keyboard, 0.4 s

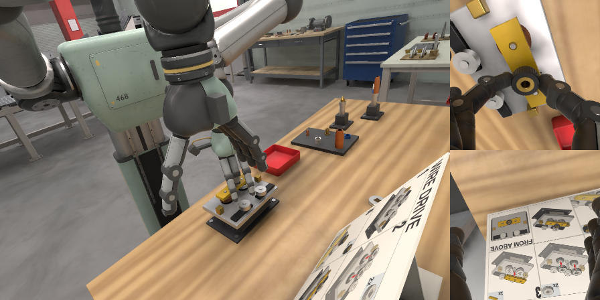R -50 200 298, 0 100 0, 81 0 59, 126, tips 0 -75 145, 23 74 147, 0 74 147, -23 74 147. L -45 378 555, 0 100 0, -32 0 95, 23, tips 0 22 144, 23 -79 145, 0 -19 146, -23 -78 145. Base. Camera 497, -8 46 88, 99 17 0

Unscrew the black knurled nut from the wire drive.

L> z6 thumb 0 12 3 middle 0 -17 5
